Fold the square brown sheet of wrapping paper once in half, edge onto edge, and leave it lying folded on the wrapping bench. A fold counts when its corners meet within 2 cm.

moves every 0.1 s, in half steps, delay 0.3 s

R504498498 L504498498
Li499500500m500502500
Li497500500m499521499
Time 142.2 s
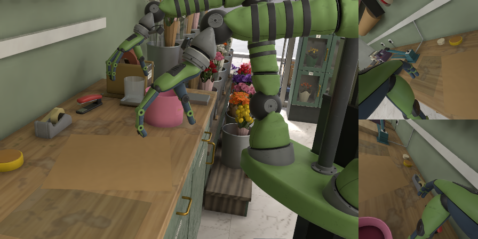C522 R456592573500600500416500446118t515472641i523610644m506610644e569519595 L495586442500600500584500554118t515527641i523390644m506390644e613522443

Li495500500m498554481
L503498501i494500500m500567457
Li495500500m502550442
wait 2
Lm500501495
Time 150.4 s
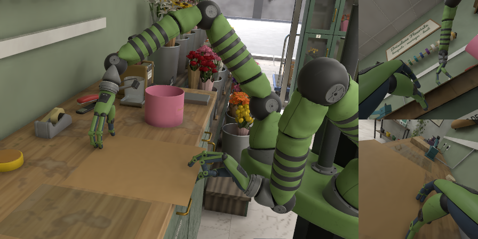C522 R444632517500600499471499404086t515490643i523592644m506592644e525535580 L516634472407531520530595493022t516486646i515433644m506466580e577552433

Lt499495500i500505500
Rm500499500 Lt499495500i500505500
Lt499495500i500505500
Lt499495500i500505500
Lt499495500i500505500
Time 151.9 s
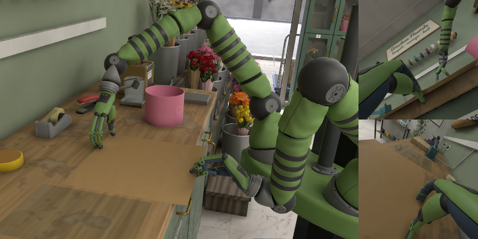C522 R444632517500600499471499404086t515490643i523592644m506592644e524535580 L516634472407531520530595493000t516473646i516456644m506466580e577552433

Li501506497
Lt499491500i501510495m501500497
Lt499486499i502514493m501500496
R504502500503500501500 L502494499m500500496
R511502499502500504500i500499500 L494476501499500494500m500500496
R520502499502500508500 L486452502498502486500m500500496
R523502498 L476422505495504476500m500500496
R524502495 L468404507492504470500
R522502494 L460390508492504466500m500500496
R520502495 L454382511492506466500
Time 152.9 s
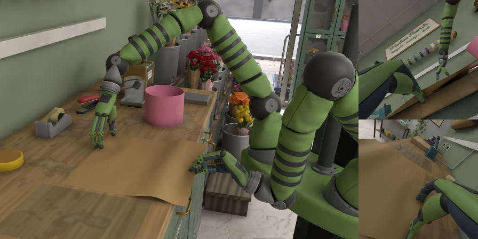C522 R444632517499600499471499404085t515490643i523591644m506591644e526534580 L515632472408533520532594493000t516472646i515457644m506465578e582546433

R518502496i501500500 L448378512492508464500
R518502496m500501500 L443380510491508462500m501500496
R516502497 L437396513489506459500
R514502498 L435418513488502457500
R510502497t501500500 L434442516487500455500
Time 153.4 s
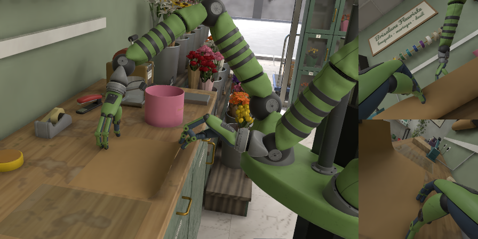C522 R449632516496600500471499404085t515490643i523591644m506591644e529532581 L505609475420557521555582485000t516471646i515457644m506464577e616523437

R508502498 L434460516487500455500
L432480515488500457500
Ri500501500 L427500515486498458500
Rt501500501 L421520516488496457500
L418536519488496457500
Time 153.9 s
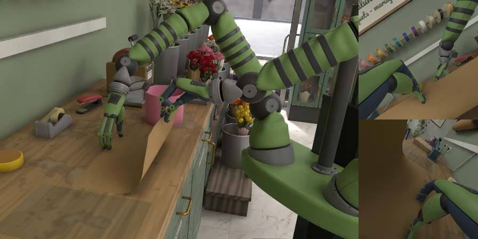C522 R451632516496600500471499404086t515490643i523591643m506592644e530531581 L491592478444581517578558477000t516471646i515457644m506464576e624519440

L417550520488494457500
Ri501501501 L416562519488494457500
Rt501501500 L417574520490492461500
L417586518492494464500
Rt500501501i500498500m500499500 L421596516492494475500m500500496
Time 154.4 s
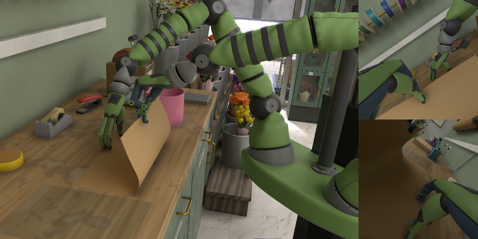C522 R451632516497600500471499404086t515490643i523591643m506592644e530531581 L475598481475597507593526475000t516471646i515457644m506464576e601528444

Rt500505502i499495500m500497500 L425600514496498487500
Rt500506502i499494500 L435590513
L450572511
L470544508
Rt501503501i500498500 L488520503
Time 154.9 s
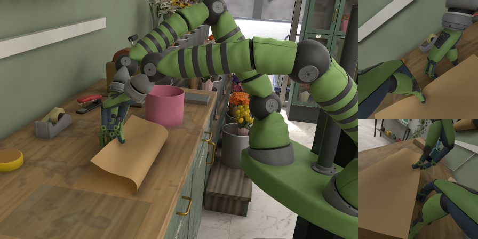C522 R451632516497600500471499404085t515490644i523590644m506591644e530531581 L457618485500600500598500479000t516471646i515457644m506464576e573548455

R504504498t500502500i500499500 L497504499
Rt500501500
hold
hold
Rt501501500i501500500 L503498505
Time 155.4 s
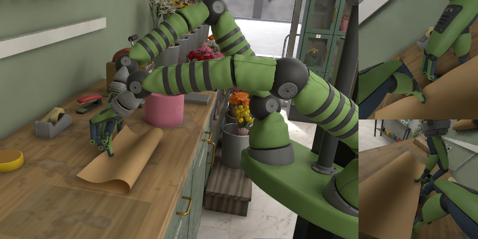C522 R451632516497600500471499404081t515492644i523587644m506589644e530531581 L450628487500600500598500478000t516471646i515457644m506464576e566557458

L501500511
L500506513
Rm500499500 L500508509
L501512502
L504512498
L504510498
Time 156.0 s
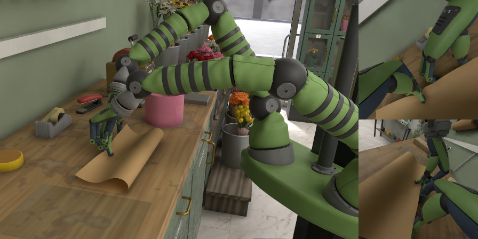C522 R451632516497600500471499404081t515491643i523587644m506589644e530531581 L449629488500600500598500478000t516471646i515457644m506464576e566558459

hold
hold
hold
R502498499500500500500
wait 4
Rt500500501 L504500498
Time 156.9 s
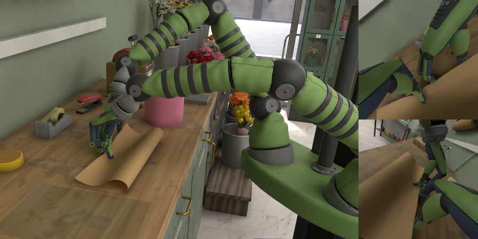C522 R451632516497600500471499404081t515492643i523587644m506588644e530531581 L449631489500600500598500478000t516471646i515457644m506464576e565559459

R502496499t500496502i500504500m500504500 L504502498
R496482500t500497503i500509500m500508500
R488466503t500493499i500511500m500510500
R483436506t500493497i500507500
R487412506t500494497m500503500
R522414494
R561436479500498500500
R593464466501494497500
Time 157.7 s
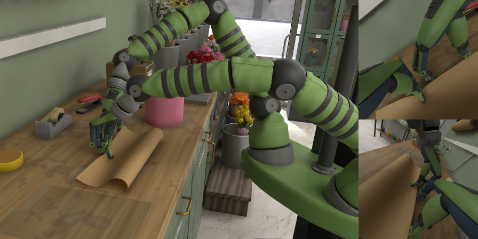C522 R449628516497600500471499404096t515486645i523597644m506597644e531530581 L449631489500600500598500478000t516471646i515457644m506464576e565558459

R603486461502488495500t500500499
R605500460502488495500
R609510459500490496500
R601528465501494497500
R602544464 L501502502497498495500
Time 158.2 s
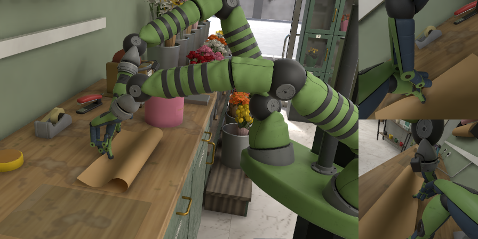C522 R461614512498600500473500404100t515482643i523598644m505597644e542524583 L449631488500600500598500478000t516471646i515457644m506464576e565559459

R585558470
R565564478
R527554496 Lt500489500i503513495
R521544497 L504502498t500490500i502511495
R516532497 Lt500489499i502513494
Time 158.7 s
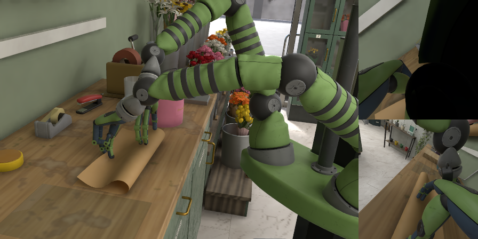C522 R480620505506600498476500403100t515483643i523598644m506598644e547522584 L450630487492600503596509474000t516471646i515456644m506464576e568556455

R513522498 Lt499487499i501514493m500500496
R508512498 Li503514493
R504508498
R504504498 L504496498m501500496
L504490500t499486499
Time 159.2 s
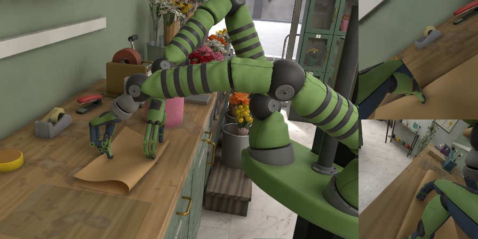C522 R486630504500600500478500402100t515483643i523598644m506598644e546523584 L449631489500600500597500478000t516471646i515457645m506464575e565559459

L504488500m501500496
Lt498491500i500511495
Rt500500499 Lt498494500i499508497
Ri501501500 Lm500500496
Rm500501500
